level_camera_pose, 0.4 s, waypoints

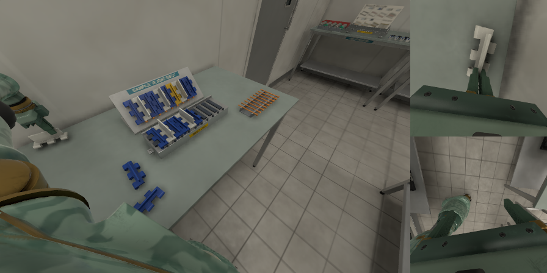R 544 239 -4, 0 100 0, 90 0 -44, 110. L -670 433 415, 1 100 1, -52 0 85, 4. Base. Head 26 49. Camera 1339, 0 75 66, 100 0 0
R636560249500600500590500456110 L332608354501600501448500585004 B500500500 E500500

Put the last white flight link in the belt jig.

L341596355501600501454500589000
